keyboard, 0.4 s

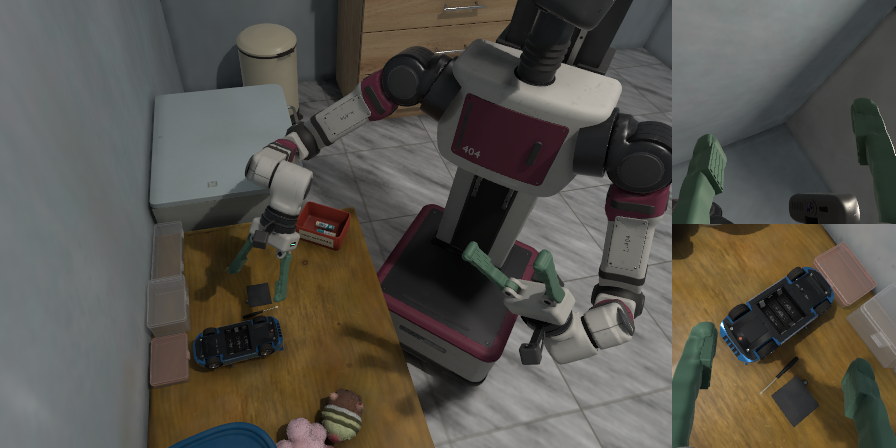R -134 755 489, -34 79 -51, -83 1 56, 100. L 243 496 364, -65 -73 20, 52 -62 -59, 100. Camera 909, 2 76 65, 100 -3 0

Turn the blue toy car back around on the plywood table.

R> d2 r2 w3 q1 j1
